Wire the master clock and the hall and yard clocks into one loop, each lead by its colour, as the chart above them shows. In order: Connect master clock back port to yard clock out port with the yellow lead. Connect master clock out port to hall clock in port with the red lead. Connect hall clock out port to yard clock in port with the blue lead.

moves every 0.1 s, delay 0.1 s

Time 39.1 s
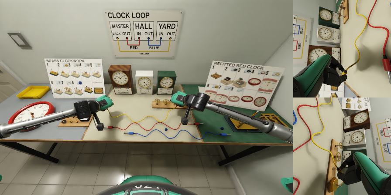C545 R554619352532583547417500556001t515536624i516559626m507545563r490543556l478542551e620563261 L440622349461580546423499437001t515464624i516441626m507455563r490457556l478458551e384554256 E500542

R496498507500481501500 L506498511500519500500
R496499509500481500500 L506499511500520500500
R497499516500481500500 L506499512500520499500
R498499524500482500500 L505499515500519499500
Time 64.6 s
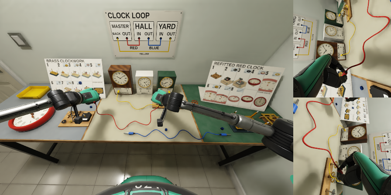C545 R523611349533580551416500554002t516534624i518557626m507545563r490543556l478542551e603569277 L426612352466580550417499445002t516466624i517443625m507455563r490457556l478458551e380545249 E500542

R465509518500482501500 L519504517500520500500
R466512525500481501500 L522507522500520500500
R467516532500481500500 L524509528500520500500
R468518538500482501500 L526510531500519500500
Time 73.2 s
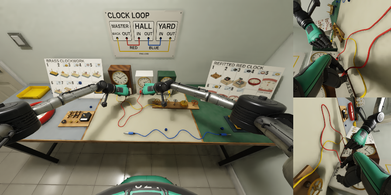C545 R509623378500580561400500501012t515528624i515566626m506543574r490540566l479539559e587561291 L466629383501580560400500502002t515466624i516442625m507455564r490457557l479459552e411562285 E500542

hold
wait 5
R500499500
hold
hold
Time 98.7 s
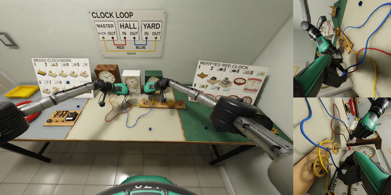C545 R510629390502583555400500503001t516535624i517558625m507544564r490543557l479542552e571565294 L466623379501580560400500502002t515465624i516441625m507455564r490457557l479459552e405559282 E500542

R500501502t499499500i500502500
R500501501t499498500i500502500
Rt499497500i500503500
hold
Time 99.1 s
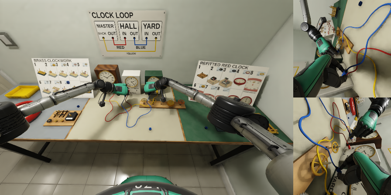C545 R509629391502583555400500503003t515534624i516560625m507544564r490543557l479542552e570565294 L466623379501580560400500502002t515465624i516441625m507455564r490457557l479459552e405559282 E500542

Rt500499500
Rt500499500m500500502r500500502l500499502
Rt500499500i499501500m500500504r500497504l500500503
Rt500498500m500499504r500497504l500499503
R499499499m500497505r500499503
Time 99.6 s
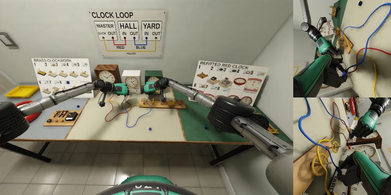C545 R509629391502583555400500503006t515532624i516562625m507544566r490541560l478541554e570565294 L466623379501580560400500502002t515465624i516441625m507455564r490457557l479459552e405559282 E500542

Rm500498505r500500502l501498504
Rr500500502
Rr500500502l501499504
Rm500501502r500500502l500500502
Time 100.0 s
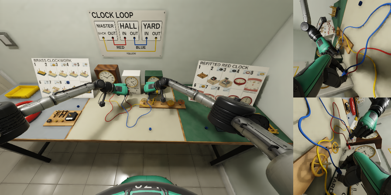C545 R509629390502583555400500503007t515531624i516563625m507542572r490540563l479539558e570565294 L466624379501580560400500502002t515465624i516441625m507455564r490457557l479459552e405559282 E500542

R500501496r500500502
R500503490r500500502
R501504485m499501501
R501503484m499501501
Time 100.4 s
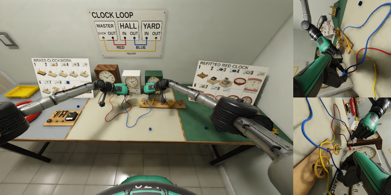C545 R509630387502583555400500503007t515531624i516563625m507543573r490541566l479539559e574566293 L466624379501580560400500502002t515465624i516441625m507455564r490457557l479459552e405559282 E500542

R501502487t500504500i500497500
R500501492
R500499497i500497500
Rt500503500i500496500
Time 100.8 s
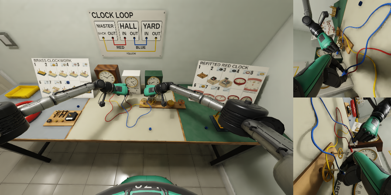C545 R509631383502583555400500503003t515534624i516560625m506543574r490541566l479539559e578566292 L466624379501580560400500502002t515465624i516441625m507455564r490457557l479459552e405559282 E500542

Rt500503500
Ri501496500
Rt500503500i501496500
Rt500503500i501496500
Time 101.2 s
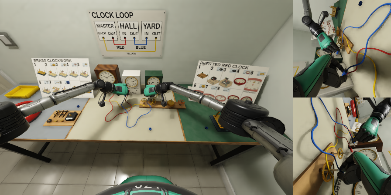C545 R509631383502583555400500503000t515537624i516556625m506543574r490541566l479539559e578566292 L466624379501580560400500502002t515465624i516441625m507455564r490457557l479459552e405559282 E500542

R500499503i500496500
R501499508t500504500
R502499513t499502499i500497499
R501500515t500509498i502491497m500500499r500500499l500500499
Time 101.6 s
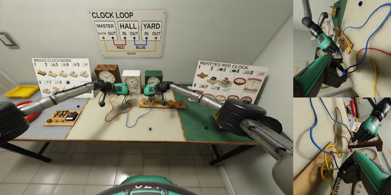C545 R510631386501583555400500503000t516538625i516555626m506543574r490541566l479539559e576566293 L466623379501580561400500502002t515465624i516441625m507455564r490457557l479459552e405559282 E500542

R501500515t500513495i502486495m500500497r500500497l501500497
R500499514t500515495i502484494
R501498514i502485494m500500497r500500497
R501499514m500500497r500500497l501500497
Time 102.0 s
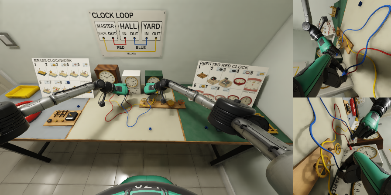C545 R509631390501584555400500503000t517538624i516553625m506544571r490540563l479539557e569567295 L466623379501580561400500502002t515465624i516441625m507455564r490457557l479459552e405559282 E500542

R502499511m501500497
hold
Rm500500497r500501497l500500498
hold
hold
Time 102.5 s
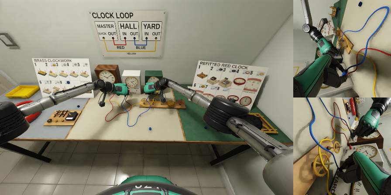C545 R509631391501584554400500503000t518538625i517552625m506544567r490541559l479539553e567566295 L466623379501579561400500502002t515465624i516441625m507455564r490457557l479459552e405559283 E500542

R502498504m500500497r500501498l500501498
R501498499
R501499497
R501499497i502487495m500501499r499501499l500501500e508497500 L501500501
